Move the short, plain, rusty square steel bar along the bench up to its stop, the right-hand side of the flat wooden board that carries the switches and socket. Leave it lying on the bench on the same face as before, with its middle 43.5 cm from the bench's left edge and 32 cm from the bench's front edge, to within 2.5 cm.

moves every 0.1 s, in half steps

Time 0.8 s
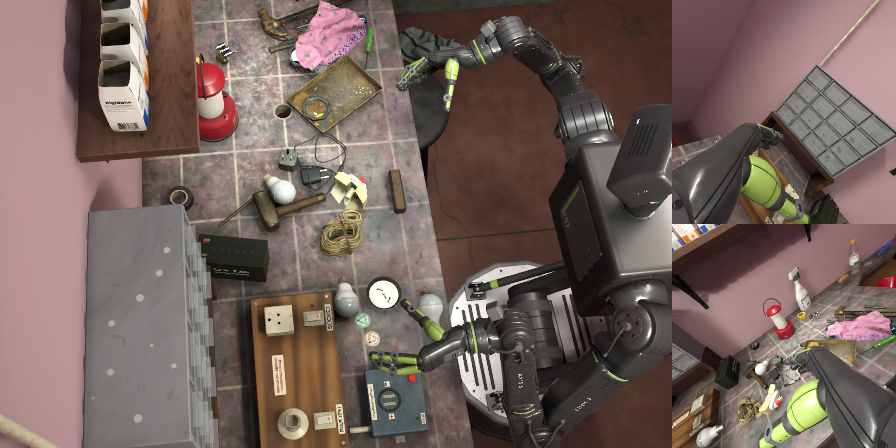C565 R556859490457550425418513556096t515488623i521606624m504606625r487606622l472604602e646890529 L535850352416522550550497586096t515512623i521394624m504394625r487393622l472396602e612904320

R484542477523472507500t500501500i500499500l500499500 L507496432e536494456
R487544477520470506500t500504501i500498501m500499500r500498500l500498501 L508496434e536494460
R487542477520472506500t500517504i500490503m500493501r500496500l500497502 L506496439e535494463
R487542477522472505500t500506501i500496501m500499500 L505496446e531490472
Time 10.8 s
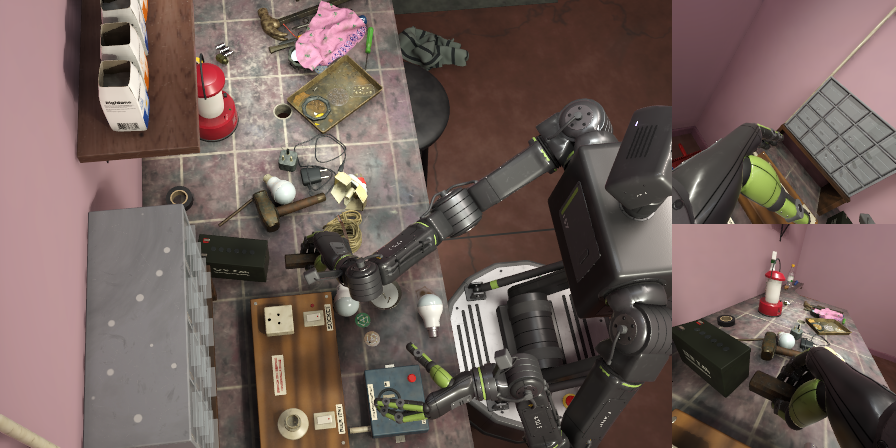C565 R495899411457590504487489599022t515531623i522568625m504567624r488568622l473567609e575880431 L537849332416523550550496586096t515512623i521394624m504394625r487393622l472396602e625901307

R492522506e491494509
R488538508498502501500e487494515
R489548510498504501500e491494513
R495544507e495494507
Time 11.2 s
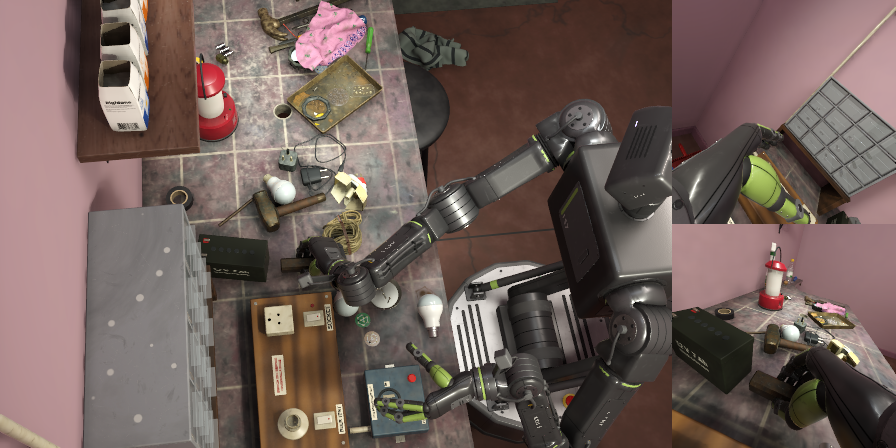C565 R492908412457590505490490599022t516531623i522568625m504567624r488568622l473567609e574879433 L537849332416523550550496586096t515512623i521394624m504394625r487393622l472396602e624902307

R500536504e496498506
R504524503e497500504
R504514503e498498501
R503504501e497496499
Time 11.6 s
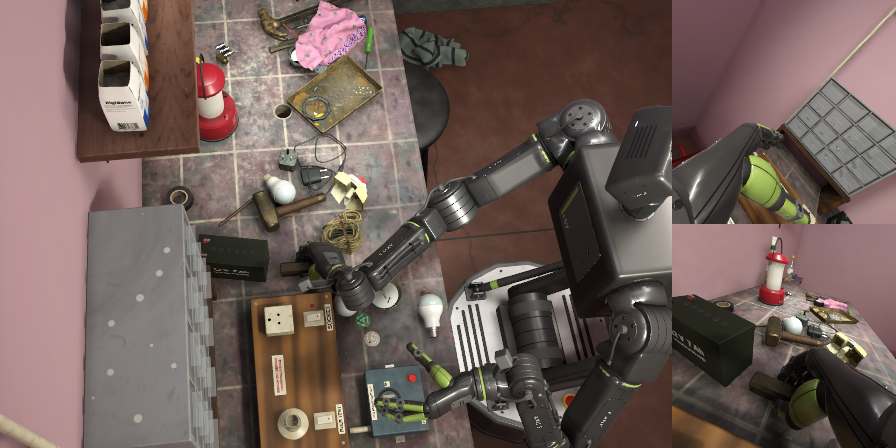C565 R492914412457590505490490599022t516531623i522568625m504567624r488568622l473567609e573880434 L537849332416523550550496586096t515512623i521394624m504394625r487393622l472396602e625901307

hold
hold
hold
R494496501
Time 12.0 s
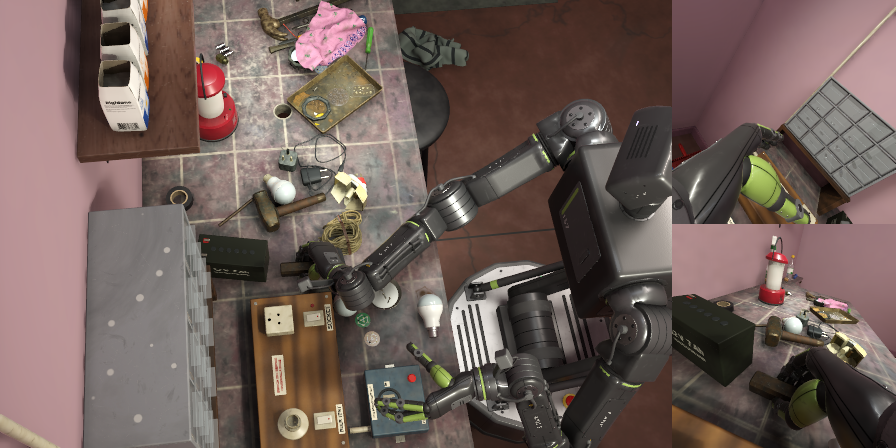C565 R492914412457590505490490599022t516531623i522568625m504568624r488568622l473567609e573879435 L537849332416523550550496586096t515512623i521394624m504394625r487393622l472396602e624902307

R487494502t503528489i498481494m500491497r500499500l500499500
R490496503t501510497i499494498m500497499r500499500e493480495
Rt500499500i500501500m500501500r500501500l500501500e494488501
R501496502t500497500i501503500m500503500r500504500l500504500
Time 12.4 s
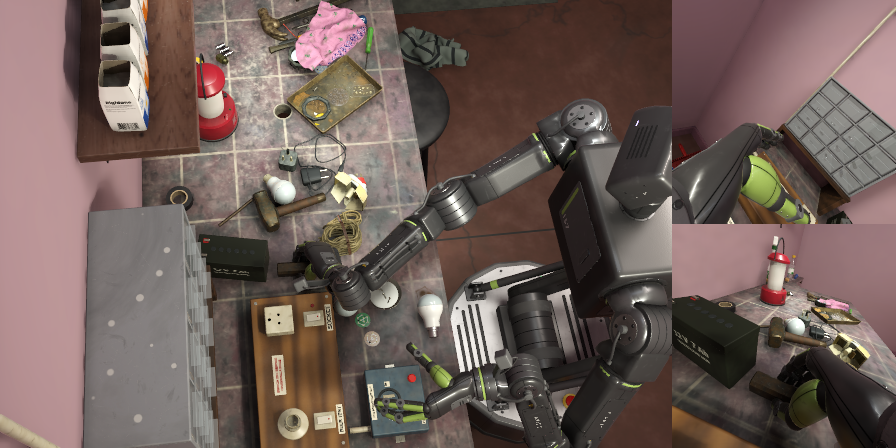C565 R490914412457590505490490599025t516529624i522570625m504569624r488568622l473567609e572876434 L537849332416523550550496586096t515512623i521394624m504394625r487393622l472396602e625901307

Rt500496500i501505500m500505500r500506500l500505500
Rt500492500i500505500m500506500r500504500l500507500
Rt500493501m500503501
Ri499499500m500499501
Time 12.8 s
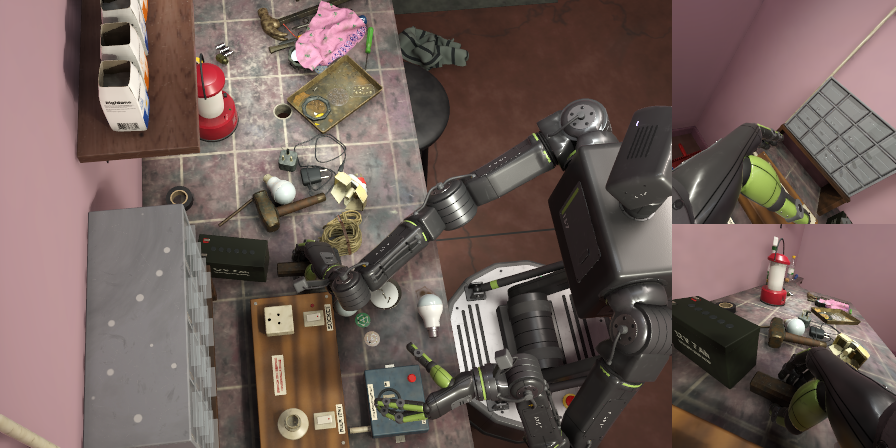C565 R490914412457590505490490599038t515521624i522575625m504574625r488573622l473575609e572876434 L537849332416523550550496586096t515512623i521394624m504394625r487393622l472396602e625901307

R502498504i499499500m500499500r500501500l500502500
R502496504493498499500t500499500e492500515
R500492504483498497500t500498500i500502500m500502500r500503500l500503500
R498490505473496495500i500502500e485506543
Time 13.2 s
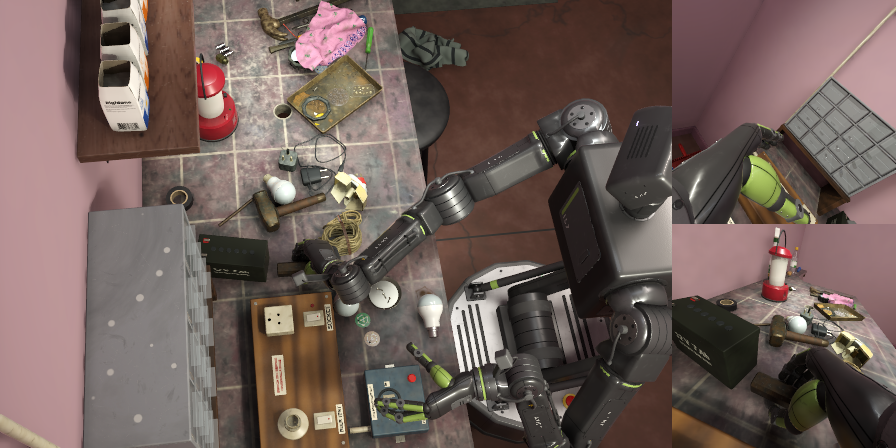C565 R490913412458591497489498599040t515520624i521574625m504574625r488575622l473577609e571876437 L537849332416523550550496586096t515512623i521394624m504394625r487393622l472396602e625901307

R498490505468494493500t500497500i500503500m500504500r500503500l500503500e480504552
R498488505465494492500m500503500e480498556
R498488505464494491500t500496500i500503500m500504500r500503500l500503500e488500548
R496488506464494491500e495506540
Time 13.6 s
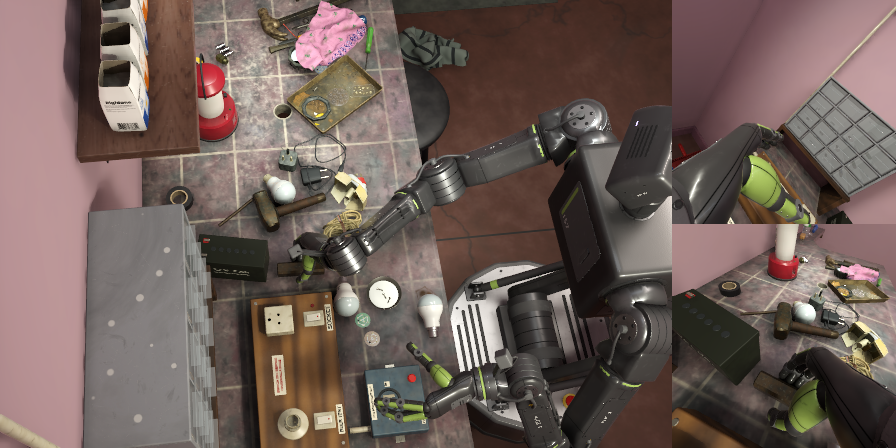C565 R489911412464589472485524596047t515516624i521577625m504578625r488578622l473580609e567877448 L537849333416523550550496586096t515512623i521394624m504394625r487393622l472396602e625901307

R496492506464494491500t500497500i500503500m500503500r500503500l500503500
R496494506467494491500t500498500
R496492506470494492500t500498500i500503500m500502500r500502500l500502500
R497492508477496493500t500498500
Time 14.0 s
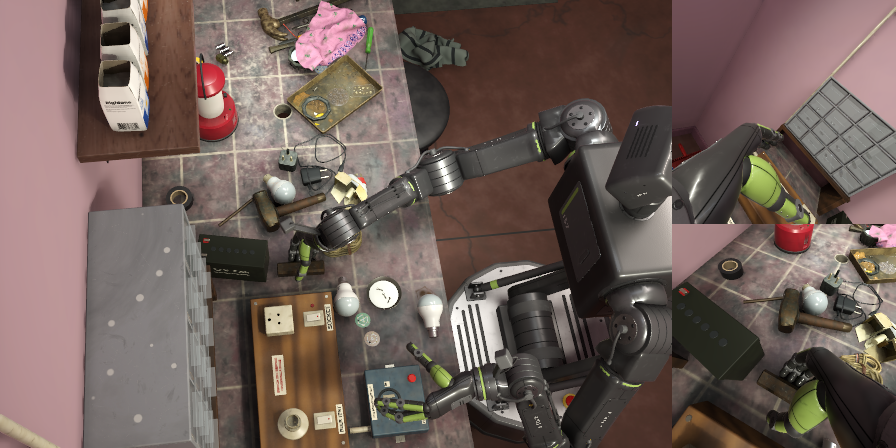C565 R488909412471582450483547587052t515514624i521581625m504581625r488581622l473583609e567879455 L537849332416523550550496586096t515512623i521394624m504394625r487393622l472396602e625901307

R500494504480496494500
R501496493487498495500
R502496481493498499500
R506496471
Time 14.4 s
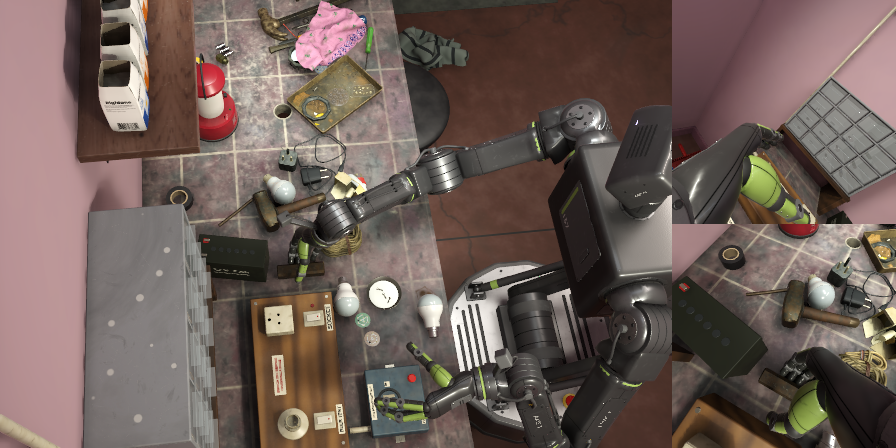C565 R488909409473578443483555582055t515513624i521582625m504583625r488582622l473583609e567880456 L537849333416523550550496586096t515512623i521394624m504394625r487393622l472396602e625901307

R508498465500500500500
R506498462
R506498462m500498500
R506498462r499499500e495482480
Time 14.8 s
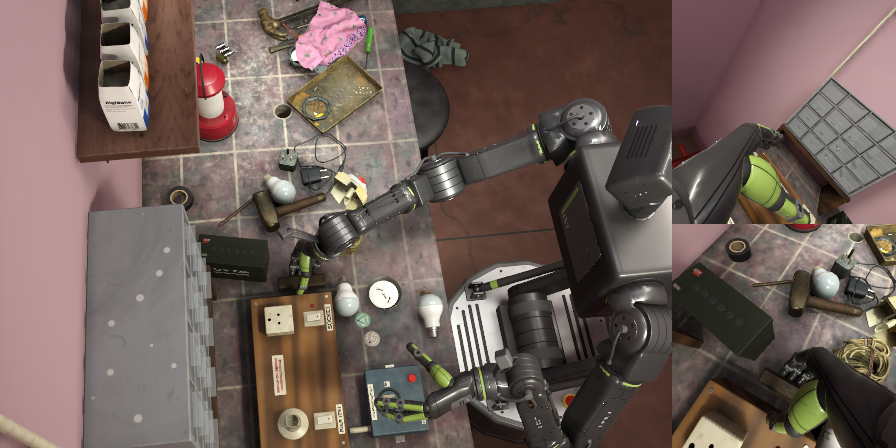C565 R489909403473578443483554582055t515513624i521582625m504583625r488582622l473583609e567878450 L537849332416523550550496586096t515512623i521394624m504394625r487393622l472396602e625901307

R505498464m501497500e493478486
R506496471e496482487
R505496478e497486488
R503498488m500497500r500498500
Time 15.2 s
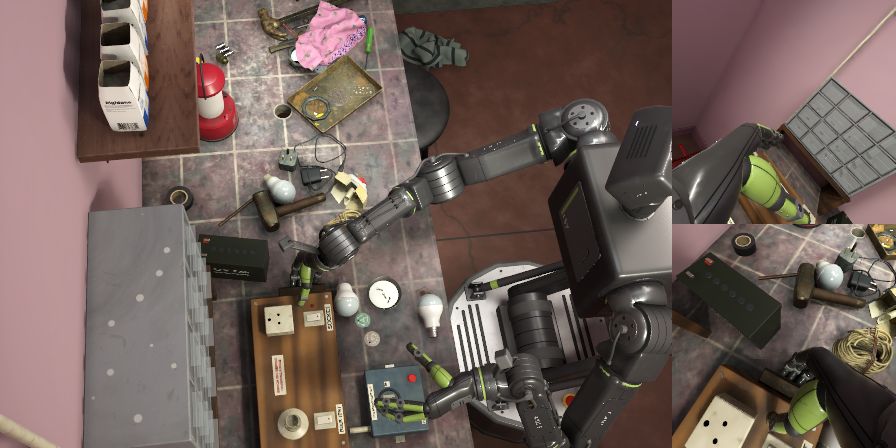C565 R489909396473578444483554583055t515512624i521582625m505583625r487583622l473583609e566874448 L537849332416523550550496586096t515512623i521394624m504394625r487393622l472396602e625902307

Rm500496500
Ri500499500
Rm499495500r501497499
R504494498
R505482511i499499500e495496518
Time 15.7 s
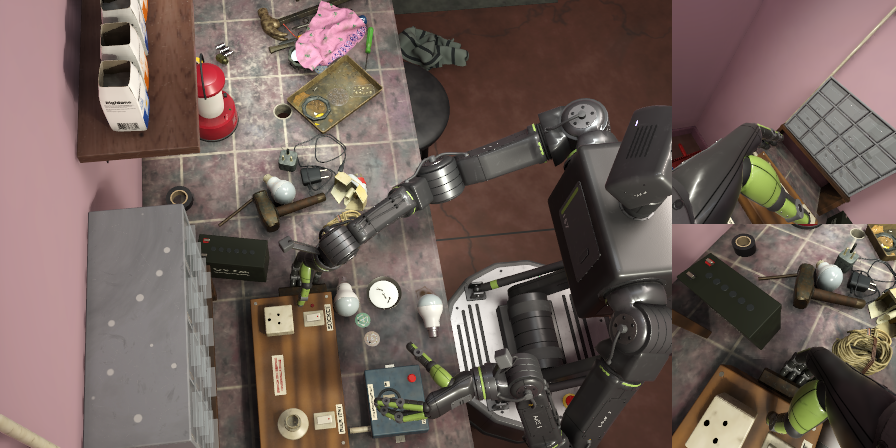C565 R490908397474578444483554583055t515512624i521582625m504583626r488582621l473583609e566874448 L537849333416523550550496586096t515512623i521394624m504394625r487393622l472396602e624902307

R508464525498500501500t500499500i499500500r500498500l500501500e491492536
R516442537501500506500e489494547
R526428545506502513500t500495500i500505500m500506500r500506501l500505500e489494556
R534424539511502519500t500492500i501508500m500511500r500510501l500507499e488484559
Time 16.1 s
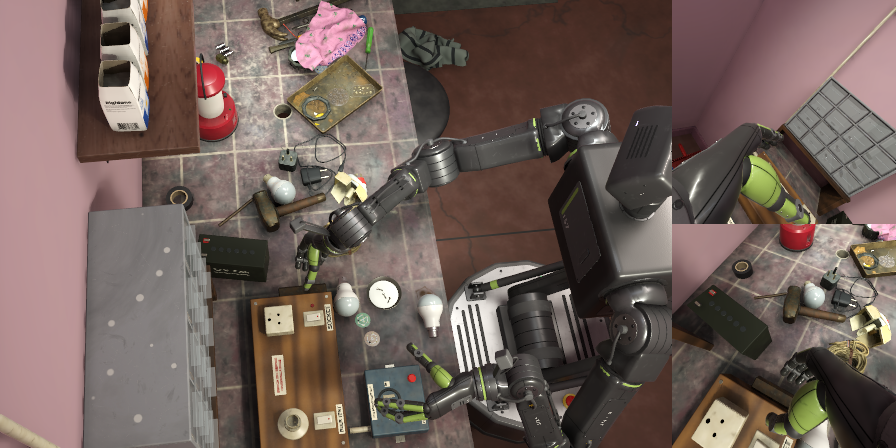C565 R493896404468578446480550584058t515510624i520584625m504582626r488584622l473587609e564873457 L537849332416523550550496586096t515512623i521394624m504394625r487393622l472396602e625901307

R537428531515502522500t500496500i501504500m500507500r500506500l500503500e487470555
R534440524514502520500t500492500i500507500m500509500r500508500l500506498e488464544
R529450519512502516500e490464534
R520462515507500510500i500505500
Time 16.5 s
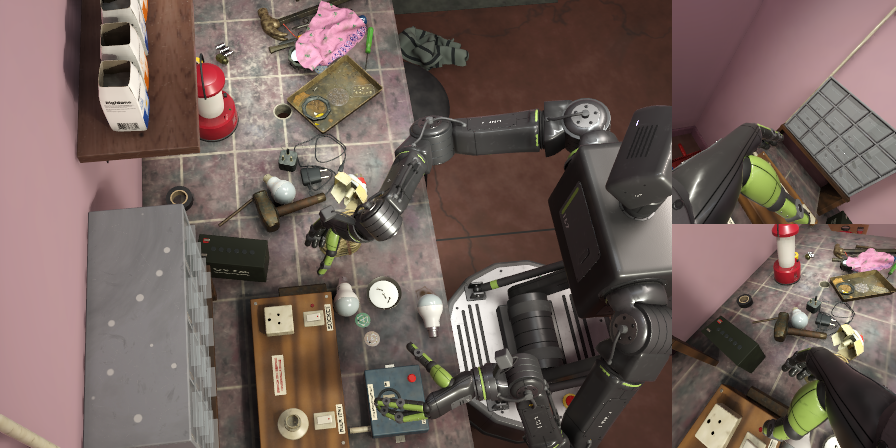C565 R500884408456577454475538589076t515501624i521592625m504592626r488593622l473594607e562866468 L537849333416523550550496586096t515512623i521394624m504394625r487393622l472396602e625902307

R513474509504500505500l500501500
R507486505
R504494503501500502500l499500500
hold
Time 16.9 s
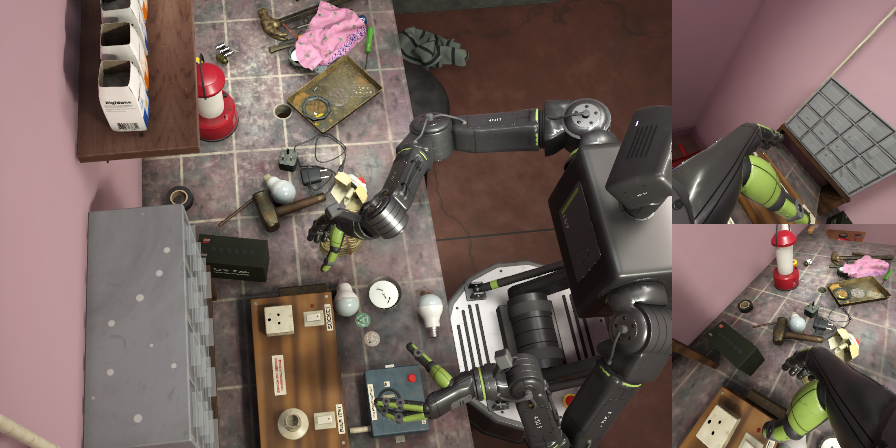C565 R501881409455577456474537590078t515500624i521593625m504593626r488594622l473593608e561865469 L537849332416523550550496586096t515512623i521394624m504394625r487393622l472396602e625902307

Rl500501500
hold
hold
hold
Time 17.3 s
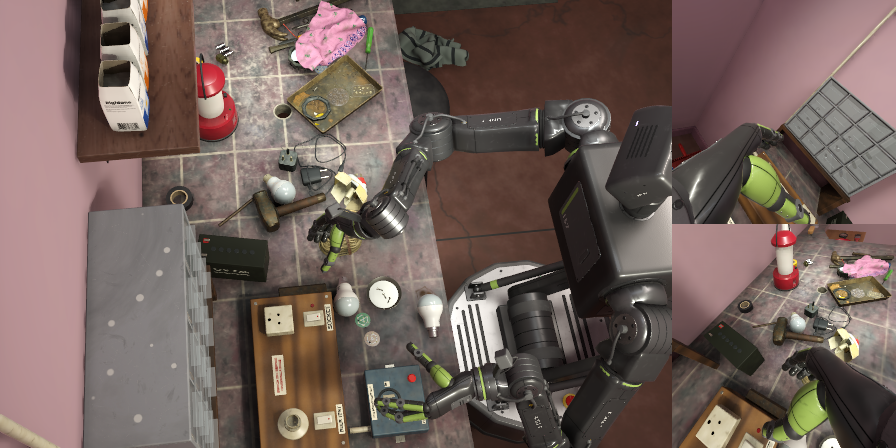C565 R501881409455577456474537589078t515500624i521593625m504593626r488594622l473595607e561865469 L537849332416523550550496586096t515512623i521394624m504394625r487393622l472396602e625902307

hold
hold
hold
hold
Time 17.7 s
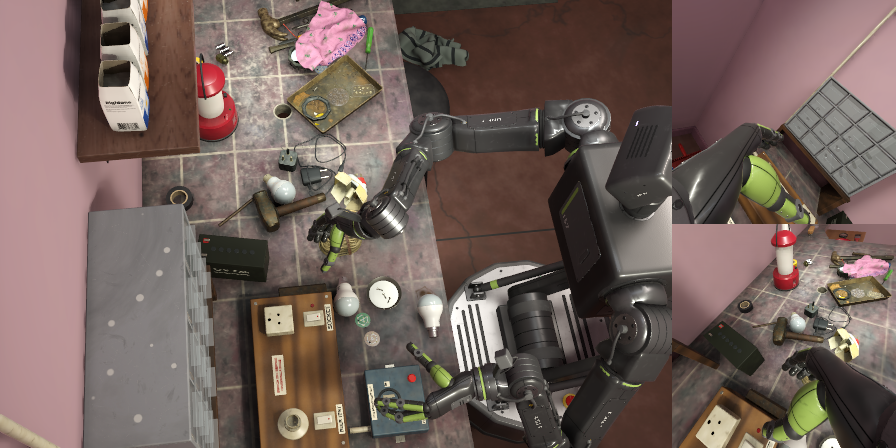C565 R501881409455577456474537590078t515500624i521593625m504593626r488594622l473595607e561865469 L537849332416523550550496586096t515512623i521394624m504394625r487393622l472396602e625902307

hold
hold
hold
hold
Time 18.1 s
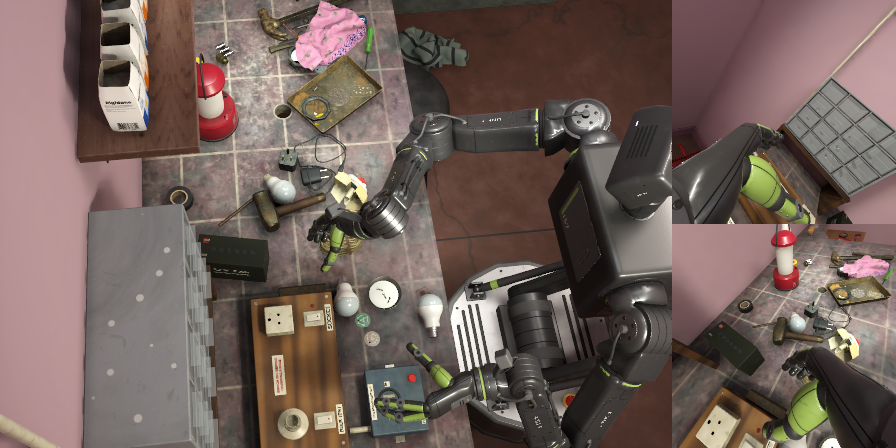C565 R501881409455577456474537590078t515500624i521593625m504593626r488594622l473595607e561865469 L537849332416523550550496586096t515512623i521394624m504394625r487393622l472396602e625902307

done
